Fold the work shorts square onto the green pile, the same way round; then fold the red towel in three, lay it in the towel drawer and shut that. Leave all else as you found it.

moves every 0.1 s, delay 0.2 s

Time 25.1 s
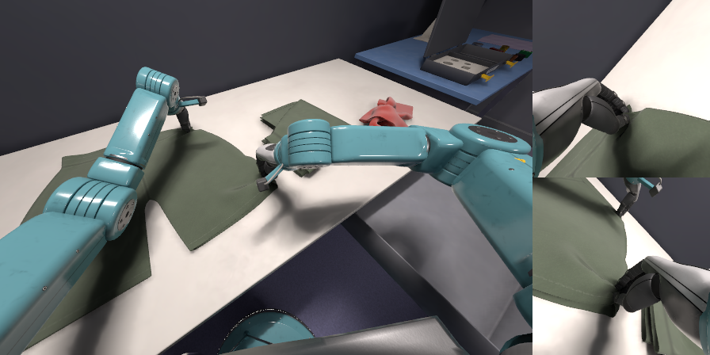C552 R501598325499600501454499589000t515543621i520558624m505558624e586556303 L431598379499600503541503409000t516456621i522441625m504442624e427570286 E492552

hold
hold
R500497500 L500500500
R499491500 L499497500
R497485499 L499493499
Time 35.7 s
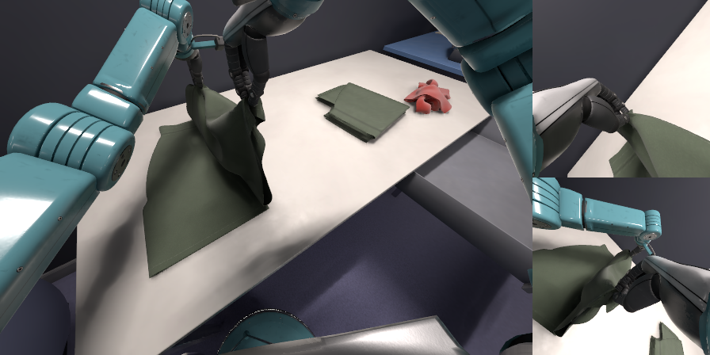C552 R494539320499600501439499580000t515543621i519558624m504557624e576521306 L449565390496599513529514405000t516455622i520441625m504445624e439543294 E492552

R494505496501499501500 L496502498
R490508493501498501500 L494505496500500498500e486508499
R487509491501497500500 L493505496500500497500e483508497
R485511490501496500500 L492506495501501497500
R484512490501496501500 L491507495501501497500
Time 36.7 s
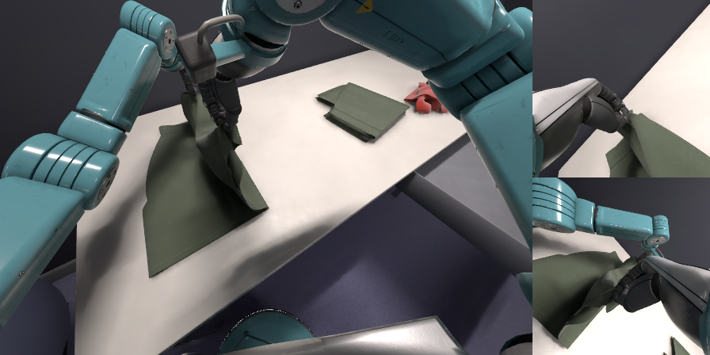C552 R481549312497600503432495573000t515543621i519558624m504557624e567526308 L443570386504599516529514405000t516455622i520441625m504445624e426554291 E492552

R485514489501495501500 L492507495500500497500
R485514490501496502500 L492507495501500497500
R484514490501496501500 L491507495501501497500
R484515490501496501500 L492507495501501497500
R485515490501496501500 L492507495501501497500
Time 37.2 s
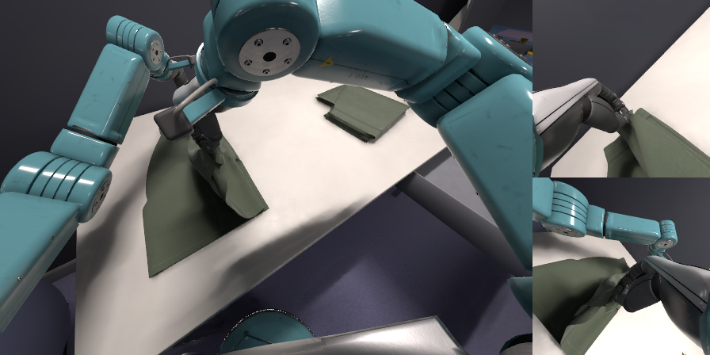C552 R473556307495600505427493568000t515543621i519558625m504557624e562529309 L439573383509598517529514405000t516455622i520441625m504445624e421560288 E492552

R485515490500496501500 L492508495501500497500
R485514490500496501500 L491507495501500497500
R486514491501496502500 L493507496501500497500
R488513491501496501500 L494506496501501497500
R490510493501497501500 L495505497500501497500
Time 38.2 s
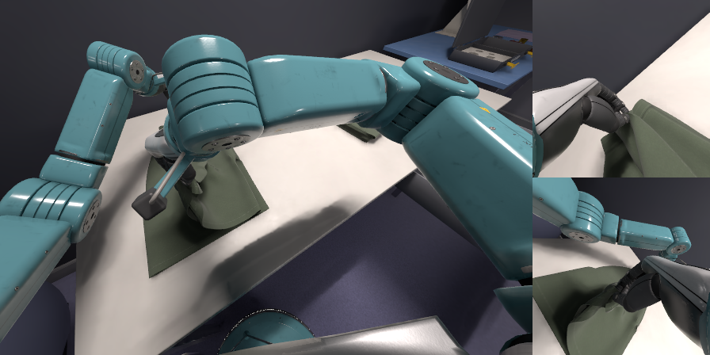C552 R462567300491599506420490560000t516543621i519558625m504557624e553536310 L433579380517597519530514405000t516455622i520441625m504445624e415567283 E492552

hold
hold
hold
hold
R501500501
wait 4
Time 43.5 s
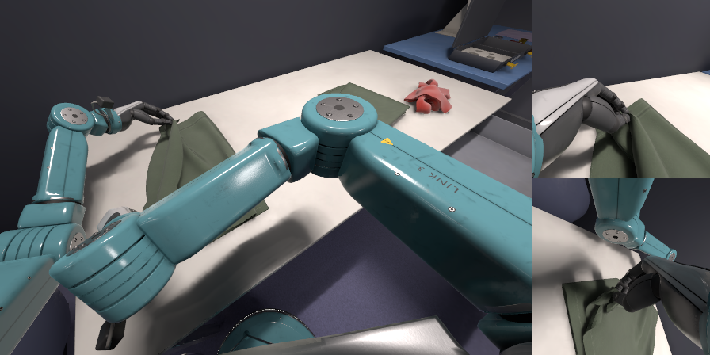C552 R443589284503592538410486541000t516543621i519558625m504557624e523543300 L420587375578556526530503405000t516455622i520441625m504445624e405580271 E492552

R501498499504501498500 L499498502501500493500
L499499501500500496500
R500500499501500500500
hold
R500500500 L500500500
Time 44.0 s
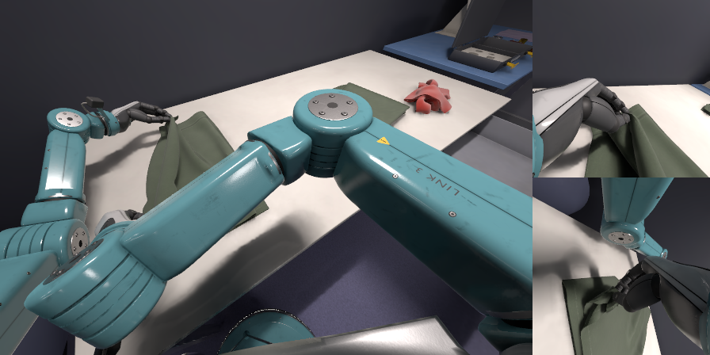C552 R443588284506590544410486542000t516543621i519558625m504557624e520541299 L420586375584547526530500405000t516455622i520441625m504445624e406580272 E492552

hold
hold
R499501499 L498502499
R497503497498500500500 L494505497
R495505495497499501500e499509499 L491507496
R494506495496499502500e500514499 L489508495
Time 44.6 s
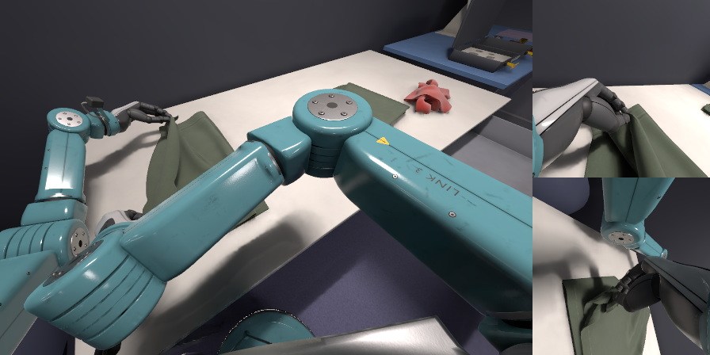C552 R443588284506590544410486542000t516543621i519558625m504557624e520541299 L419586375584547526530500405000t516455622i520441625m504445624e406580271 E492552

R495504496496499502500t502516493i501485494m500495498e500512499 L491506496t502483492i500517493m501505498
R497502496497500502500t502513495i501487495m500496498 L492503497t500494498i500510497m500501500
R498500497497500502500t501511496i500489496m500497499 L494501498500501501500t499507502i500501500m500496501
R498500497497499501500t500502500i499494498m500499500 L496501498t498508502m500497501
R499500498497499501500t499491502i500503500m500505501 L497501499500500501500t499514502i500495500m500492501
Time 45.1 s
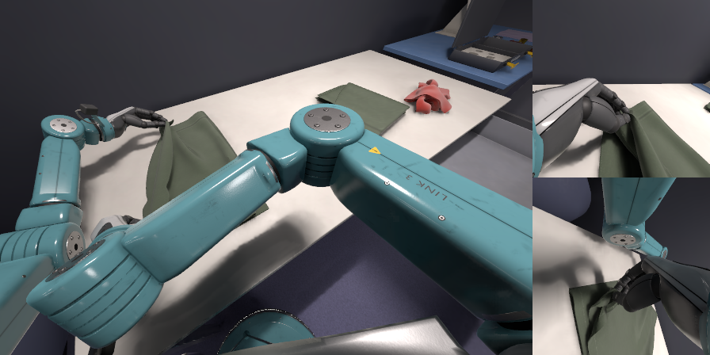C552 R441590282503592538410486542000t516543622i521558625m504557624e520546298 L415589373584547526530500405000t516456622i521442625m504445624e404580270 E492552

R499500498497500501500t499490502m500503501 L497501499t499510501i500496500m500497501
R499500498497500501500t500486502i501508501m500507501 L497500499499500502500t500507500i500495500m500495500
R499500499497499501500t500493501i500504501m500503500 L497500498t500501500i500498500m500498500
R499499499497499502500t500493500i500505500m500505500 L496499498499500502500t501503500i500495500m500495500
R500499498497500502500t500498500i500502500m500502500 L495500497499500502500t500501500i500497500m500497500
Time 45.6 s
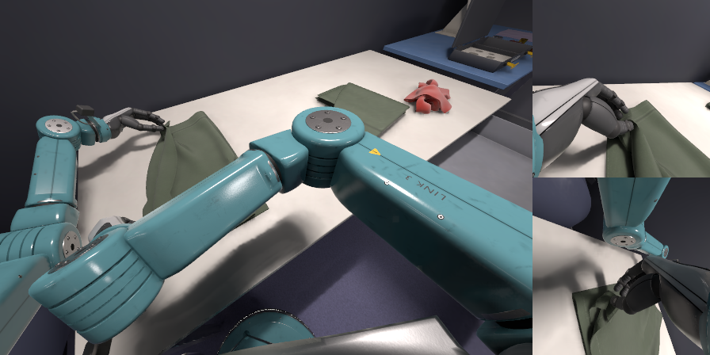C552 R440590280501594533410486542017t515531624i521563625m504563625e521547299 L413589372583549526530500404018t515471624i521437625m504438625e403580270 E492552

R499497498496500502500t500495500i500505500m500505500 L494498496499500504500t500505500i500495500m500495500
R499495499494499503500t500498500i500503500m500503500 L492496495499500505500t500503500i500497500m500497500
R500492499493499503500t500495500i500505500m500506500 L490494494498500506500t500505500i500495500m500495500
R500489499493499503500t500497500i500503500m500503500e508496505 L489493493498500506500i500497500m500497500
R499487498494499503500t500494500i500505500m500505500e507491505 L488492492498500506500t500505500i500496500m500495500
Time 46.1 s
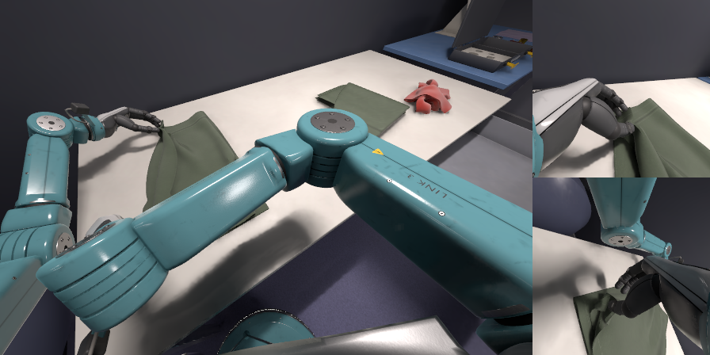C552 R439589279497597525410486542027t515526624i521568625m504568625e524548300 L409588370580555525530500405028t515474624i521432625m504432625e401579269 E492552

R499486498495499503500t500497500i500503500m500503500e506489504 L488492491498500505500t500503500m500497500
R500488499495499502500t500494500i500505500m500505500e506489504 L489492493499500505500t500505500i500495500m500495500
R500490499496499502500t500495500i500505500m500505500e505489503 L491494494499500504500t500505500i500495500m500495500
R500494500e503492502 L494496497
R500497500499500500500
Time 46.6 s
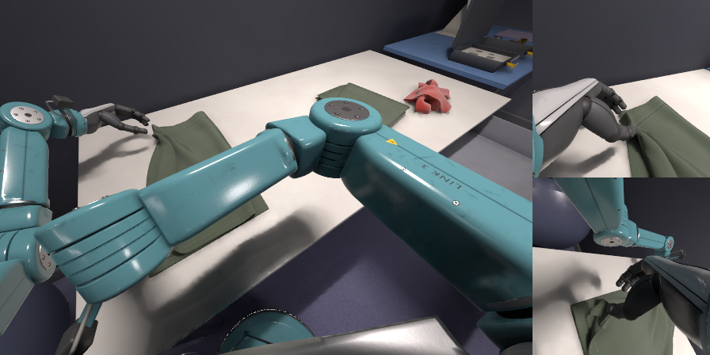C552 R439583278492598515410486541041t515519624i521575625m504575625e527543302 L403585366574563523530500405040t515480624i521425625m504425625e396577267 E492552

R500500500
hold
hold
hold
R506496505499501500500e507490504 L499497497499500503500
R512491511498503500500e514479507 L498493493498500506500
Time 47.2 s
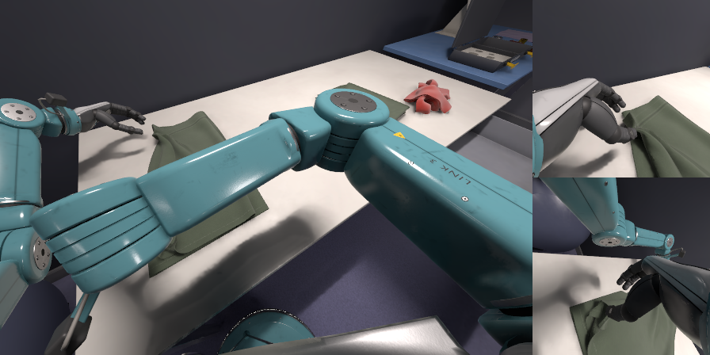C552 R439582278491599514410486542047t515516624i521578625m504578625e527542302 L402584366573564523530500405046t515483624i521423625m504422625e396576267 E492552

R520486518497506500500e522470509 L496488489497500509500
R525483522497507499500e528470509 L495486486496500511500
R529481527496508499500e533473508 L495484484496500513500
R531481529496508499500 L497484483496500515500
R533484530495509499500 L498486483495501515500
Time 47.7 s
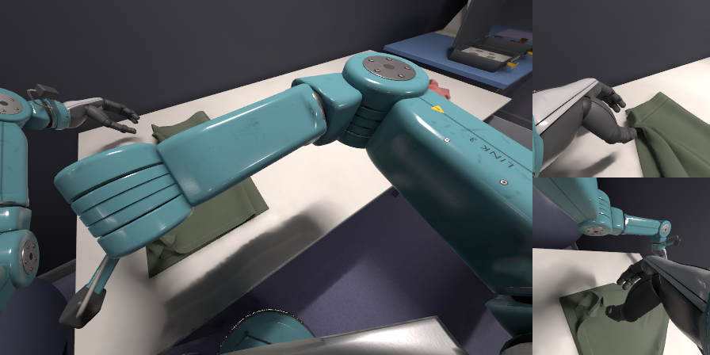C552 R448575286493599511414488549047t515516624i521578625m504578625e539529306 L400579361564575520530500405046t515483624i521423625m504422625e391574264 E492552

R534488531495509499500 L499488483495501514500
R535491531497507499500 L500489484496500513500
R535494530498505499500 L502489484496500512500
R535496530499504499500 L503490483496500511500
R536497531499504498500 L503491483496500510500
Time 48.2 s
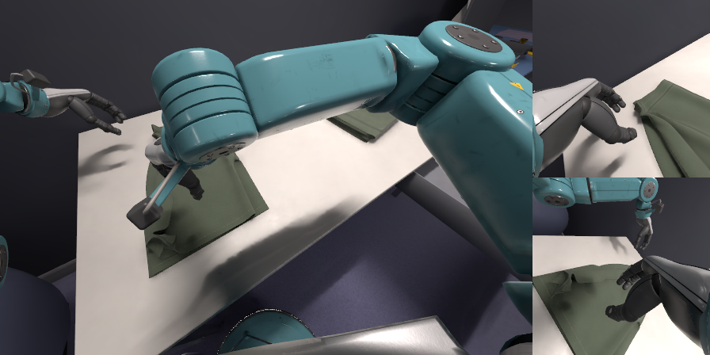C552 R466569301495600504422493562047t515516624i521578625m504578625e559527309 L399573352542589514530501405046t515483624i521423625m504422625e387570261 E492552

R537498531499504498500 L504492483496501510500
R537498530499504498500 L504492483496501510500
R537498531499504499500 L505492483497500510500
R538498531499504499500 L506493482497500510500
R539499532499504499500 L507494482496500511500
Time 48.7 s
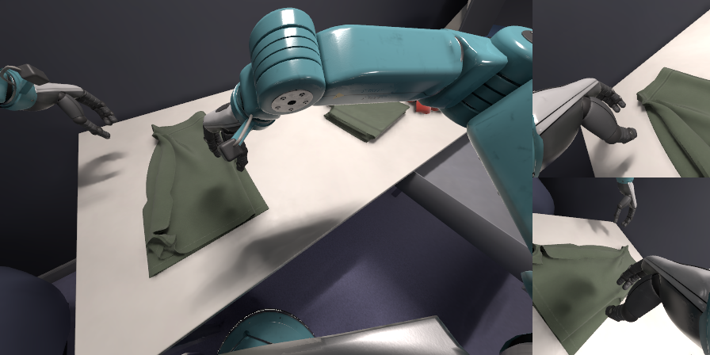C552 R485567317497600502426496567047t515516624i521578625m504578625e579528307 L400569343525597508530500405046t515483624i521423625m504422625e384567259 E492552

R539499532499504498500 L508495482496500511500
R537499530499504498500 L508496484496500510500e495492499
R533499527499504499500 L508497485497500508500e494489497
R527499522499503499500 L507498488497500507500e494489497
R521499516500502499500 L506499491498501505500e495492498
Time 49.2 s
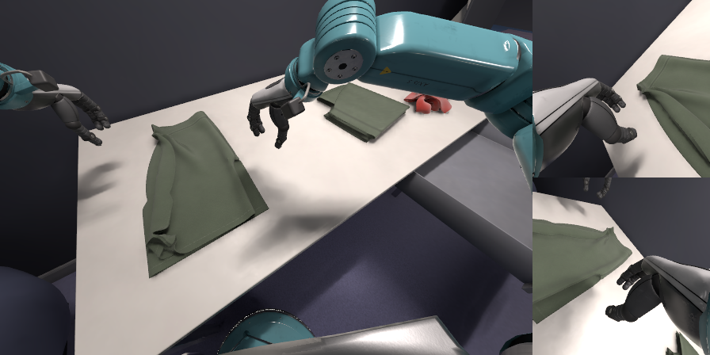C552 R504566333499600501431499572047t515516624i521578625m504578625e594531301 L403566333506600502530500405046t515483624i521423625m504422625e381563258 E492552

R512501510 L503501495e497496499
hold
L500499500500500500500
hold
hold
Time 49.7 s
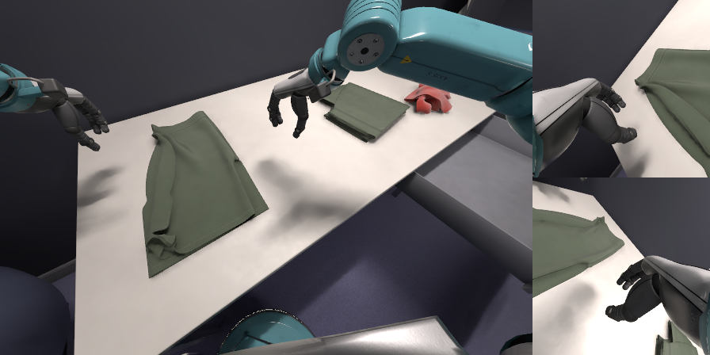C552 R512566339500600500433500574047t515516624i521578625m504578625e597531300 L405566330500600500530500404046t515483624i521423625m504422625e380561257 E492552

hold
L502500500t500502500i500498500m500499500
L505501501m500498500e499496500
L507501501500501500500t501504500i500496500m500496500
L509501501t501502500i500498500m500498500
R500500500 L511503501500501500500t500506500i500495500m500495500
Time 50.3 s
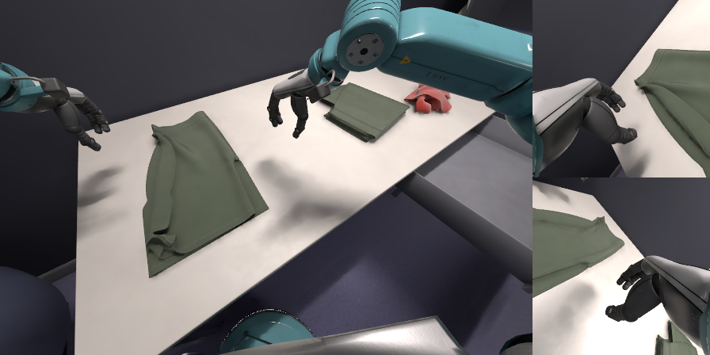C552 R512566338500600500433500574047t515516624i521578625m504578625e597531300 L406566330500600500529500404049t515485624i521421625m504421625e380560258 E492552

L513504502500501500500t500503500i500498500m500498500
L514505501500502500500t500507500i500494500m500494500
L514506500t500502500i500498500m500498500
L514507500500501500500t500507500i500493500m500494500
L515508500500501500500t500502500i500498500m500498500
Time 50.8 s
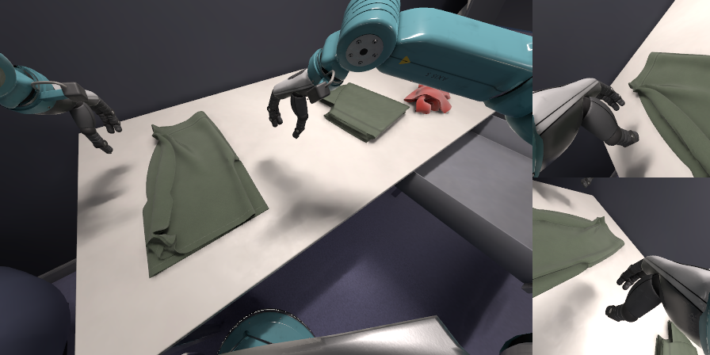C552 R512567339500600500433500574047t515516624i521578625m504578625e597531300 L412568331500600500527500404062t515492624i521415625m504415625e382562260 E492552

L516509499t500507500i500493500m500493500
L516510498501501500500t500502500i500498500m500497500
L516510499501502500500t500507500i500493500m500493500
L517511499t500503500i500498500m500497500
L517512498500501500500t500508500i500493500m500493500
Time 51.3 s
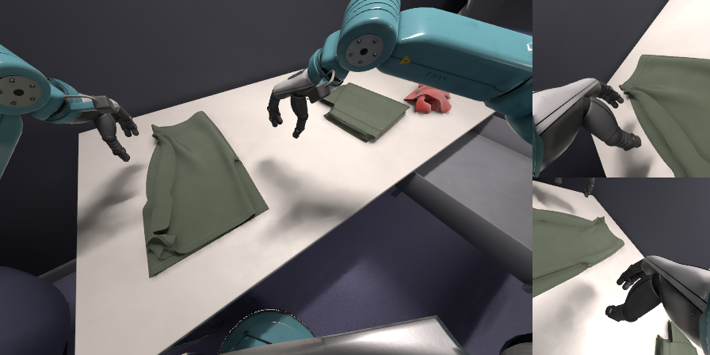C552 R512566339500600500433500574047t515516624i521578625m504578625e597531300 L420573330500600501525501403074t515498624i521408626m504408625e385565262 E492552

L517512498500501500500t500503500i500497500m500497500
L517512498500502500500t500507499i500496500m500493499
L518513498t500503500i500497500m500496500
L518514497500501500500t500507499i500494499m500493500
L518515497500501500500t500501500i500498500m500499500
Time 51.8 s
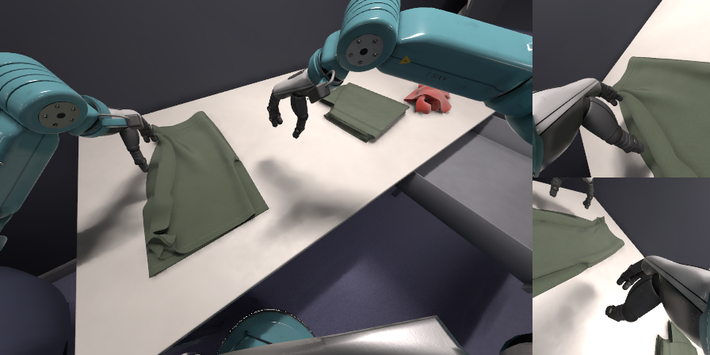C552 R512566339500600500433500574047t515516624i521578625m504578625e597531300 L429579330500600502523502403091t515507624i521401626m504400625e388570264 E492552

L521518497t500503499i500496499m500496500
L523521496
L520524496
L516525496
L509522497
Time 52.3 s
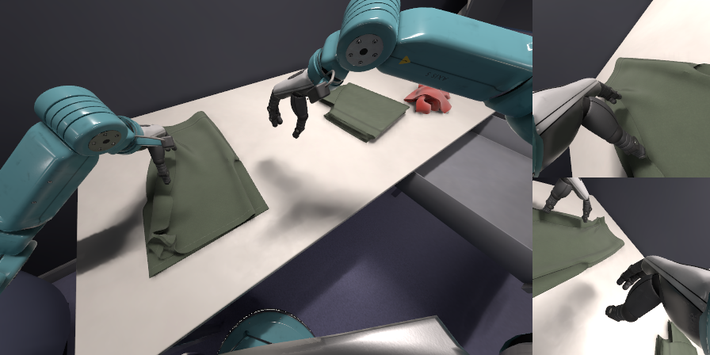C552 R512567339500600500433500574047t515516624i521578625m504578625e597531300 L440588328500600502522502402096t515511623i521395625m504394625e393576264 E492552

L504517499
L500510500
hold
hold
hold
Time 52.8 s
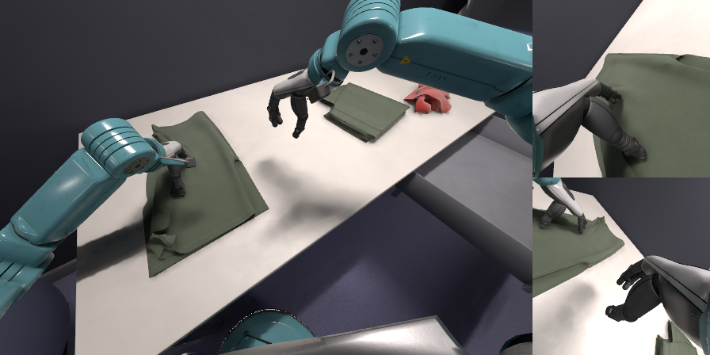C552 R512566339500600500433500574047t515516624i521578625m504578625e597531300 L443597327500600502522502402096t515512623i521395625m504393625e394579262 E492552

L497499499
L494499498
L491500496
L488500495e488495491
L486500495
L485500495
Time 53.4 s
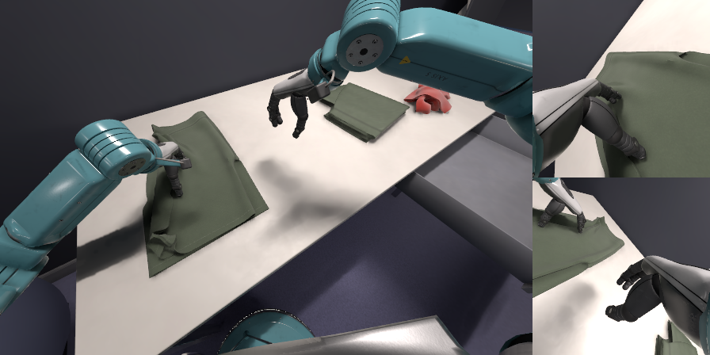C552 R512566339500600500433500574047t515516624i521578625m504578625e597531300 L440597326500600502522502402096t515512623i521395625m504393625e391578260 E492552

L485501494
L484500494
L484500494
L485500494
L485500495
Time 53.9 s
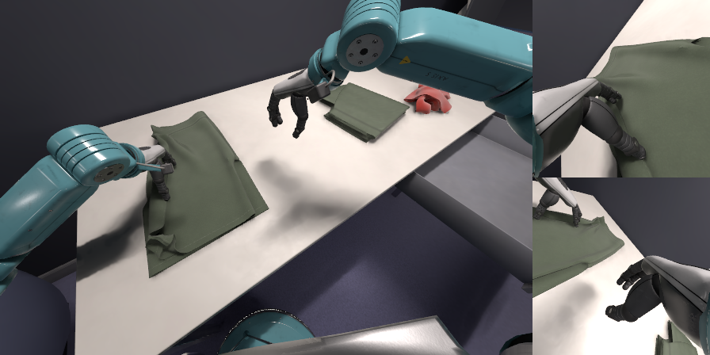C552 R512566339500600500433500574047t515516624i521578625m504578625e597531300 L432597323500600502522502402096t515512623i521395625m504393625e385576253 E492552

L484500495
L484500494
L485500494
L485500494
L485501494
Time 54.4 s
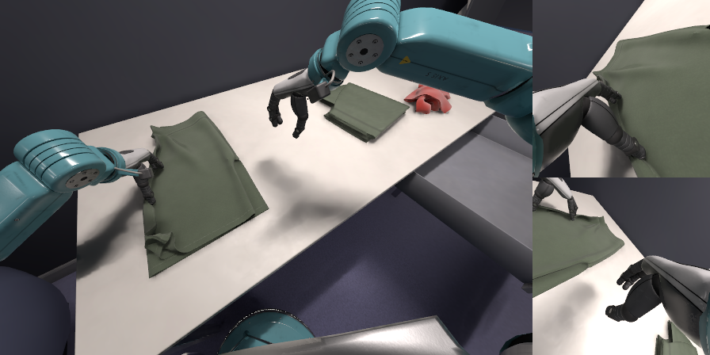C552 R512566339500600500433500574047t515516624i521578625m504578625e597531300 L424597320500600502522502402096t515512623i521395625m504393625e379574246 E492552

L484500494
L484500494
L485500494
L485501494t501500500
L485500494
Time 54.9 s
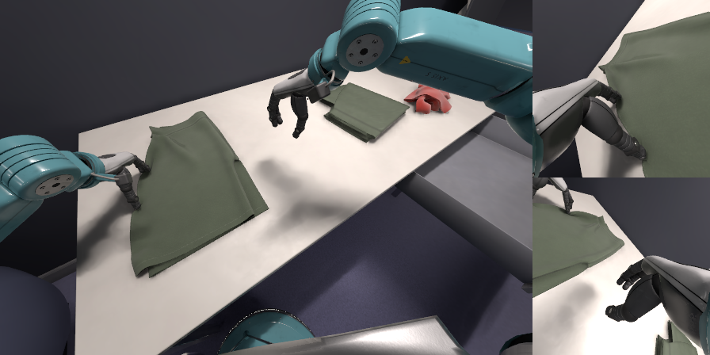C552 R512566339500600500433500574047t515516624i521578625m504578625e597531300 L416597317500600502522502402096t515512623i521395625m504393625e374570239 E492552

L485499494
L486498494
L486496494
L487495494
L487495494
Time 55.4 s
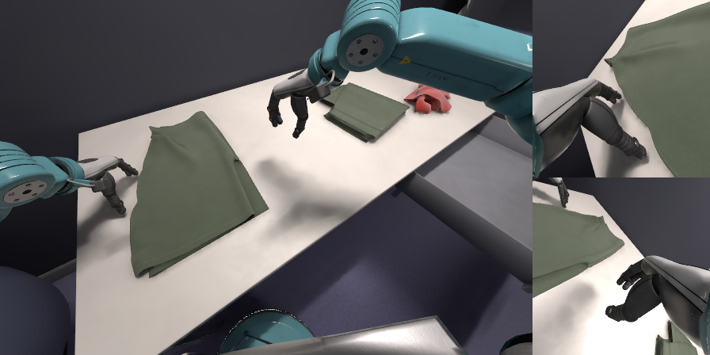C552 R512566339500600500433500574047t515516624i521578625m504578625e597531300 L409596314500600502522502402096t516512623i521395625m504393625e370564231 E492552

L490496495
L493496497
hold
L498499500
hold
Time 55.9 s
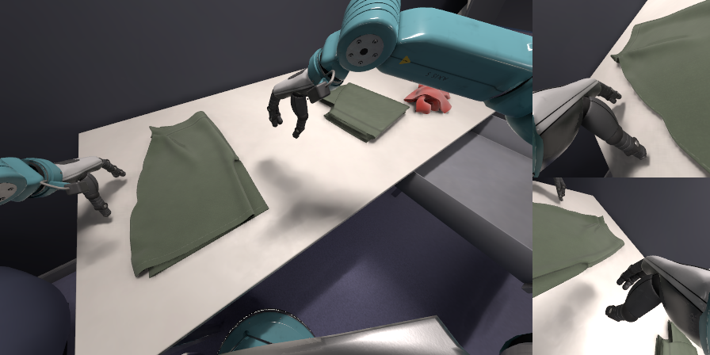C552 R512566339500600500433500574047t515516624i521578625m504578625e597531300 L403594312500600502522502402096t516512623i521395625m504393625e368559227 E492552

hold
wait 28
R498500504t500499500 L502493503500501500500t499499500i500501500m500502500
R496501509t500498500i500501500m500501500 L504485508500502500500t499497501i500503501m500503500
R494502514 L507476514500503500500m500504500
R493502518t500498500i500502500m500502500 L510470519499504500500t500495501m500502500
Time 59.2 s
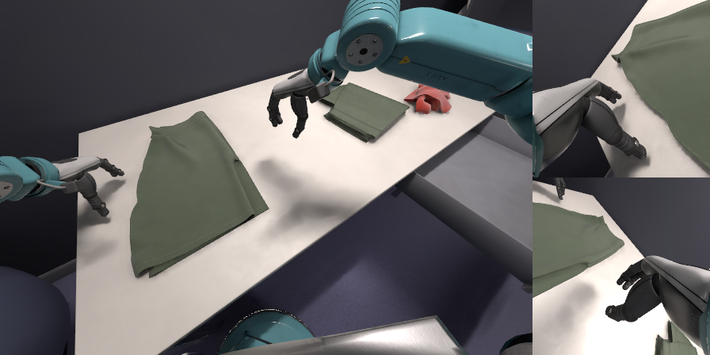C552 R511566340500600500433500574047t515516624i521578625m504578625e596531300 L404592312500600502521502402096t515511623i521397625m504394625e369560229 E492552

R491502521 L512469523499504500500t500496501m501500500
R491502523 L515472526499505500500t500491502i500502500m500502500
R491502523501500500500t501499500i500501500 L517479528499505500500t500498500i500499500
R491502523503500499500i500501500m500501500 L519486530500505500500t500497500i500501500m500505500
R490502523504500498500t500499500 L521490532500505500500t500499499i500499499m500505500
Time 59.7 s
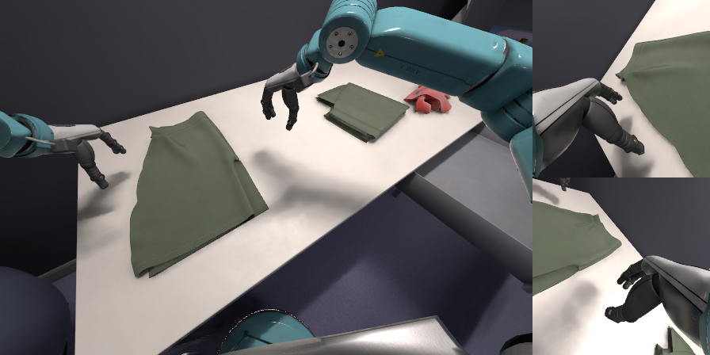C552 R507568350500600500433500574051t515514624i521580625m504580625e589532304 L410578323500600500513500401089t515503625i521402626m504398625e376563249 E492552

R490502523504499498500t500499500i500501500m500501500 L523492534501505500500t500497500i500502499m500505500
R490502524504499499500 L525492537501505500500i500503498m500505500
R490502524505499499500t500499500i500501500m500501500 L526493538501505500500t500495501i500495499m500502500
R490502523505499498500 L528494540501505500500t500486501i500501500m500504500
R490502522504499498500t500499500i500501500m500501500 L530496542501505500500t500498499i500498498m500504500
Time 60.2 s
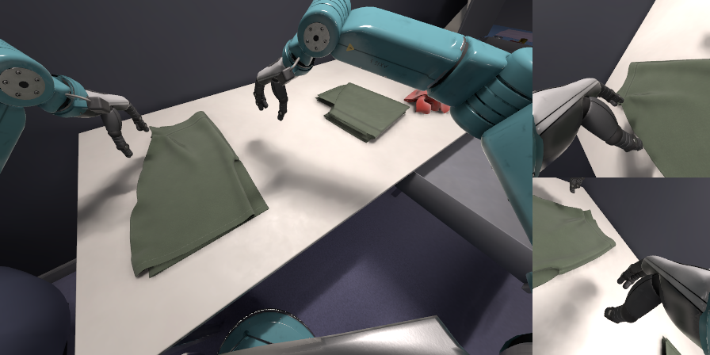C552 R502569362503600506432498573053t515513624i521581625m504581625e579532307 L421573341500600500504500400079t515500625i521407627m504405625e388562268 E492552

R490502523504499498500t500499500 L533496544500505500500t500501499i500506499m500505500
R490502523505499498500t500499500i500501500m500501500 L534497545501504500500t500502499i500506498m500505500
R491502522505499498500t500499500 L534498544501504500500t500497500i500499500m500502500
R492502520504500499500 L532499542501504500500t501487500i500503501m500505500
R493502516503500499500 L527499535501504500500t500499500i500504500m500502500
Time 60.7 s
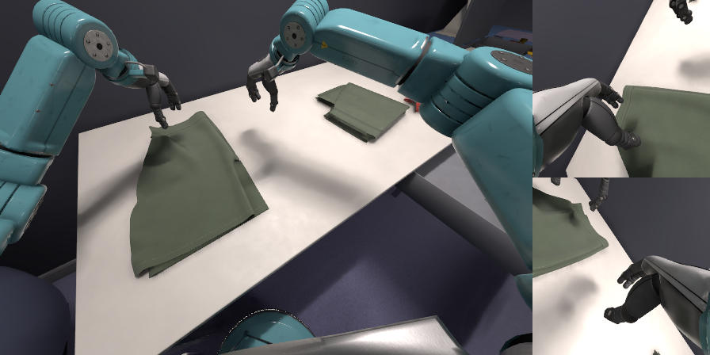C552 R497570374506599513430495571055t515512624i521582625m504582625e568533309 L438571363500600499496499400069t515495625i521410625m504411625e408555284 E492552

R495501512 L520500527t500495500i500507500m500503500
R497500507502500500500 L510500515502501500500t500505500i500502499m500499500
L503500506
L500500501m500499500
hold
